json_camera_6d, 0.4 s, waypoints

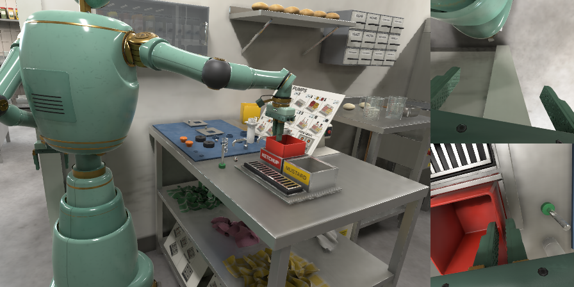R 234 -24 1100, -5 95 31, -48 -29 83, 12. L -750 105 1336, -6 94 33, -96 3 -27, 110. Base. Camera 1271, 5 -95 -32
{"right": {"position": [0.234, -0.024, 1.100], "rotation": [-0.879, 0.110, -0.464, -0.475, -0.294, 0.830], "gripper": 0.012}, "left": {"position": [-0.750, 0.105, 1.336], "rotation": [0.260, 0.334, -0.906, -0.964, 0.028, -0.266], "gripper": 0.110}, "base": [0.000, 0.000, 0.000]}

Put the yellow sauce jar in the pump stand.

{"right": {"position": [0.238, -0.084, 1.082], "rotation": [-0.930, 0.143, -0.337, -0.366, -0.312, 0.877], "gripper": 0.060}, "left": {"position": [-0.750, 0.105, 1.336], "rotation": [0.260, 0.334, -0.906, -0.964, 0.028, -0.266], "gripper": 0.110}, "base": [0.000, 0.000, 0.000]}
